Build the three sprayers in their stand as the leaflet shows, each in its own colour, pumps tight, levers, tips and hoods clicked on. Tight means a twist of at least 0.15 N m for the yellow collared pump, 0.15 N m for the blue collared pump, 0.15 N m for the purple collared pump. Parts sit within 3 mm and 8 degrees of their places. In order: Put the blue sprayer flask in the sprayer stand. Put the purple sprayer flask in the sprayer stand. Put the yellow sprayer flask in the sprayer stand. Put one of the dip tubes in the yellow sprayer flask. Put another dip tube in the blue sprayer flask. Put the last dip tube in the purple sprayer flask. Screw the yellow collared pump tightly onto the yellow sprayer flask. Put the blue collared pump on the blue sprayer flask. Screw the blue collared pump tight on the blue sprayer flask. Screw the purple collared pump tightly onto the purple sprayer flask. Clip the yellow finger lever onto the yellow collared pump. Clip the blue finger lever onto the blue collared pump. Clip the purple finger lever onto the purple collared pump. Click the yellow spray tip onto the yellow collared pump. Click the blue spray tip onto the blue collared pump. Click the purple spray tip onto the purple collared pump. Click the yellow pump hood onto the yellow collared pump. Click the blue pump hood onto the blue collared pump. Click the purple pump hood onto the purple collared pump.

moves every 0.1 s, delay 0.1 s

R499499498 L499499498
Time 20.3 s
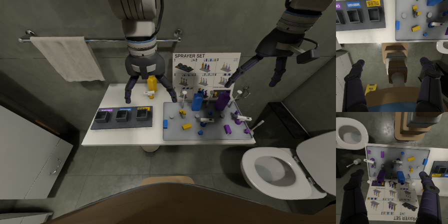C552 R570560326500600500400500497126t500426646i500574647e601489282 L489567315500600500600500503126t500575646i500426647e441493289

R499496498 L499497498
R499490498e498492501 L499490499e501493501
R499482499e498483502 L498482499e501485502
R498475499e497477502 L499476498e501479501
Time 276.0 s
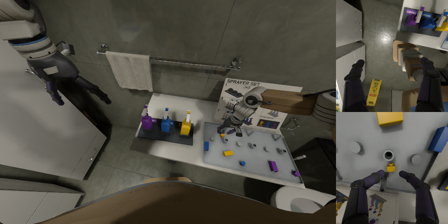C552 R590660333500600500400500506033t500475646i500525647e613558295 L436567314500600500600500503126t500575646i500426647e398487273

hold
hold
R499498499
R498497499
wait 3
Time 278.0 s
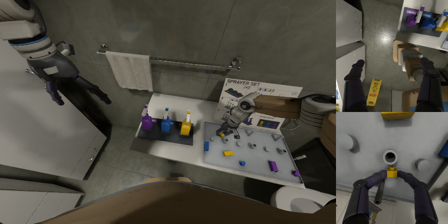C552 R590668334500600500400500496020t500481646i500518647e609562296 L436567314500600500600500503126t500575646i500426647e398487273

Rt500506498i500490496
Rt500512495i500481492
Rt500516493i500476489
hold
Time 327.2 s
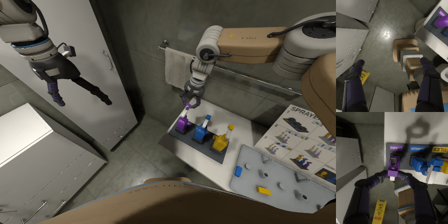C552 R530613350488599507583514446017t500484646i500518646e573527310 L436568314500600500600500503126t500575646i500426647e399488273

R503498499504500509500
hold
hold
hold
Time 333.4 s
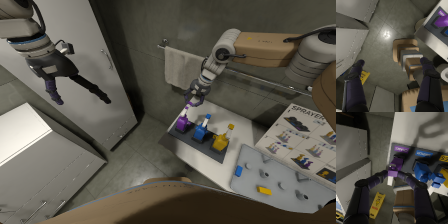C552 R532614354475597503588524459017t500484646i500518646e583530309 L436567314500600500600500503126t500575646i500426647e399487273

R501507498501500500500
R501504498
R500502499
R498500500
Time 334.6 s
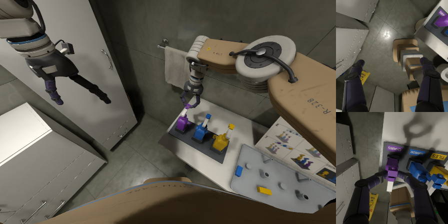C552 R531619356493599491590502457017t500484646i500518646e555536308 L436567314500600500600500503126t500575646i500426647e399487272

R503500496
hold
hold
hold
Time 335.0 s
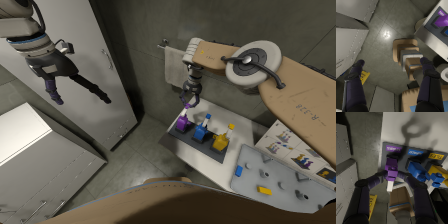C552 R531619356495599491590501457017t500484646i500518646e550537307 L436566314500600500600500503126t500575646i500426647e399487273

hold
hold
R502499496
R503499495
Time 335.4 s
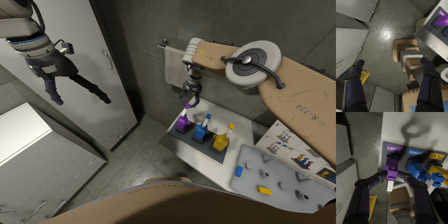C552 R530619356495599491590500457017t500484646i500518646e550537307 L436566314500600500600500503126t500575646i500426647e399487273

hold
hold
R501501495500499499500
R500504494501499498500
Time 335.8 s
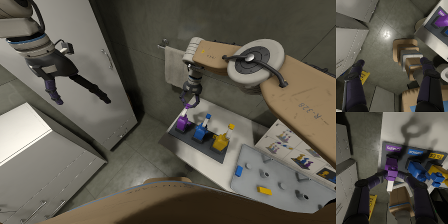C552 R531619355495599491590500457017t500484646i500518646e551537307 L436566314500600500600500503126t500575646i500426647e399487273

R500507495
R502508496
R502507496
R502505496
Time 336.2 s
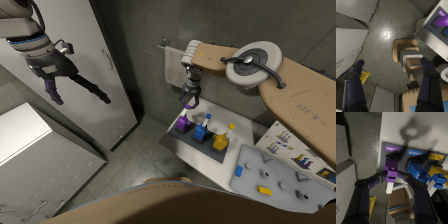C552 R531622355497600492591499458017t500484646i500517646e550538307 L436566314500600500600500503126t500575646i500426647e399487273

R502500497
R502495497
R502492497
R502489497
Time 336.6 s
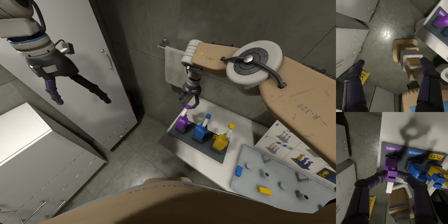C552 R530621355497600492591499458017t500483646i500517646e550537307 L436567314500600500600500503126t500575646i500426647e399487273

R502491497
hold
hold
hold
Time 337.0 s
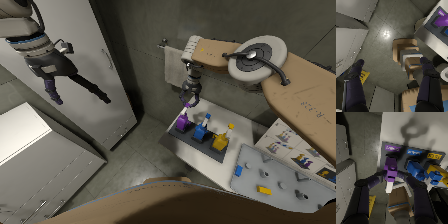C552 R530618355497600492591499458017t500483646i500517646e551535307 L436566314500600500600500503126t500575646i500426647e399487273

R502501497t500520491i500471485
R502504497i500469484
R502505496t500521491
R502504497t500516494i500476489
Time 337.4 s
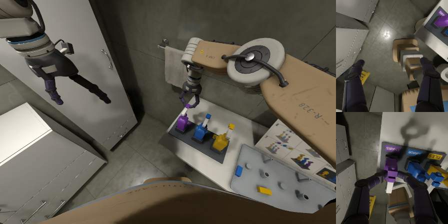C552 R531620355497600491591499458017t500484646i500517646e550536307 L436566314500600500600500503126t500575646i500426647e399487273

R502501497t500505498i500491497
Rt500499500i500501500
Rt500497500i500503500
Rt500496500i500505500
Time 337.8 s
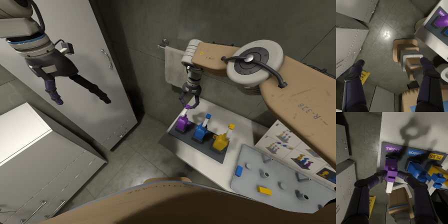C552 R531621355497600491591499458020t500482646i500519646e550537307 L436566314500600500600500503126t500575646i500426647e399487273

hold
Rt500497500i500502500
Rt500498500
R502497497t500498500
R502488497i500501501
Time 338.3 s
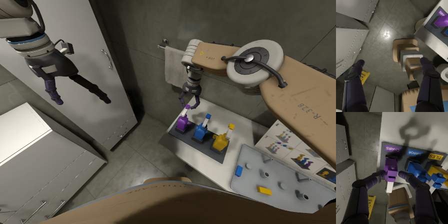C552 R531621355497600492591499458028t500477646i500522646e550537307 L436566314500600500600500503126t500575646i500426647e399487273

R505478497500501500500t500498500i500502501
R517478498500503500500
R530485499500507499500i500501500
R546497499500511499500
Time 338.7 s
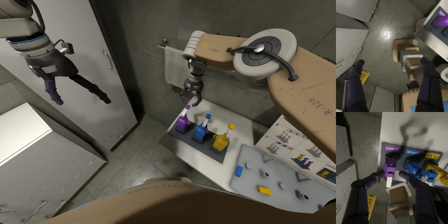C552 R533614355497600492590499456032t500475646i500524647e554532308 L436567314500600500600500503126t500575646i500426647e399487273

R556508497500514499500
R560518493500515499500
R560523489501516498500
R559525483501518498500
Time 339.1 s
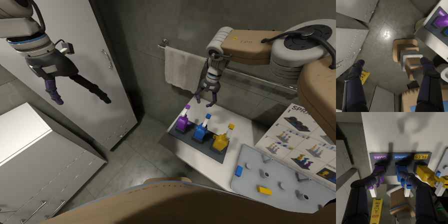C552 R554617355497600493580498440033t500475646i500524647e574530310 L436566314500600500600500503126t500575646i500426647e399487273

R555526478501518498500
R552527473501518498500
R549527467501519498500
R544527461501519499500
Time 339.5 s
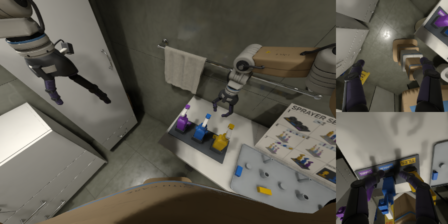C552 R578629347498600495562497421033t500475646i500524647e599536305 L436566314500600500600500503126t500575646i500426647e398487272

R539528456501519499500
R532526452501518499500
R527525448501517499500
R522525444501517499500
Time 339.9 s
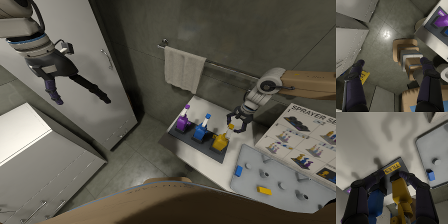C552 R594641329499600497538498407033t500475646i500524647e620542292 L435566314500600500600500503126t500575646i500426647e398487273

R518524442501517499500
R513520445501515500500
R508517450501512500500
R505513461500509500500
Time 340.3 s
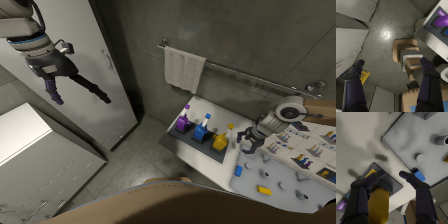C552 R603652306500600499514499401033t500475646i500524647e633548277 L435566314500600500600500503126t500575646i500426647e398487273

R503508472500506500500
R501503485500503500500
hold
hold
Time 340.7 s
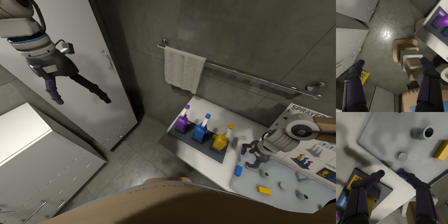C552 R604656294500600500504500400033t500475646i500524647e637550269 L435566314500600500600500503126t500575646i500426647e398487273

hold
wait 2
R498499500e497498506
R497499502
hold
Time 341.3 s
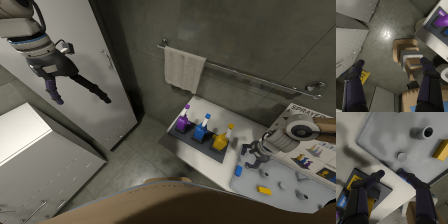C552 R604656294500600499504500400033t500475646i500524647e636550270 L435566314500600500600500503126t500575646i500426647e398487273

hold
R499498499
hold
B500500498
B500500488
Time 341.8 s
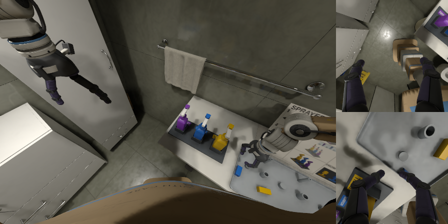C552 R604656295500600500504500400033t500475646i500524647e636550271 L435567314500600500600500503126t500575646i500426647e398487273

B500500472
B500500455
B500500442
B500501435
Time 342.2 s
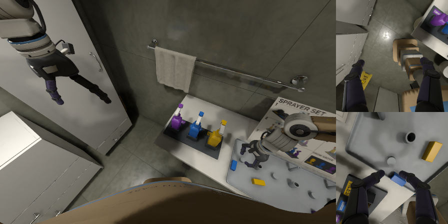C552 R604656295500600500504500400033t500475646i500524647e635549273 L436567314500600500600500503126t500575646i500426647e398487271

B500501436
B500500444
B500500457
B500500472
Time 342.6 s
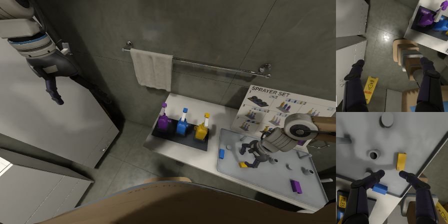C552 R604656295500600500504500400033t500475646i500524647e635549273 L435567314500600500600500503126t500575646i500426647e398487272

hold
hold
hold
hold
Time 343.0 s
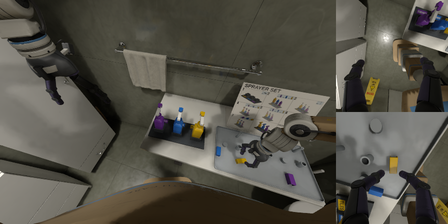C552 R604656295500600500504500400033t500475646i500524647e636550271 L435567314500600500600500503126t500575646i500426647e398487273

hold
R498502499500501500500
R497505498500502500500
R497504498
hold
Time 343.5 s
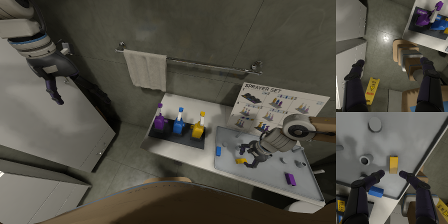C552 R603658295500600500503500400033t500475646i500524647e636550271 L435567314500600500600500503126t500575646i500426647e398487273

hold
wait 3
R500498499
hold
hold
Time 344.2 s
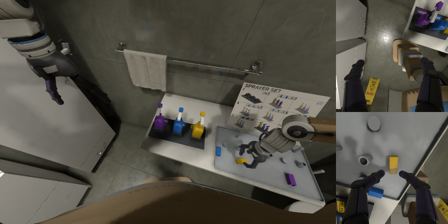C552 R603658294500600500503500400033t500475646i500524647e636551271 L436567314500600500600500503126t500575646i500426647e398487273

hold
R503507496501499499500
R506515494
R505519494
R502518497500499500500
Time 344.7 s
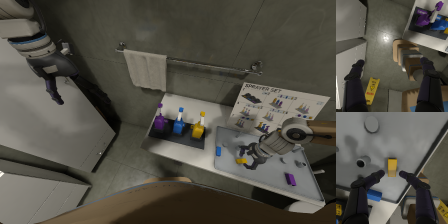C552 R604662293500600500503500400033t500475646i500524647e636552271 L436567314500600500600500503126t500575646i500426647e398487273

R500511499
hold
hold
Rt500505500i500494500
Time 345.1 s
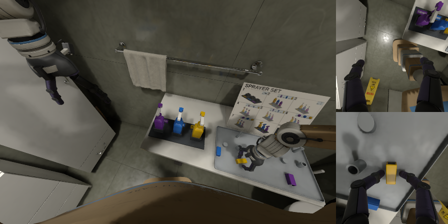C552 R605667293500600500504500400033t500475646i500524647e634555272 L435567314500600500600500503126t500575646i500426647e398487273

hold
Rt500505500
Rt500505500i500494500
Rt500505500i500494500
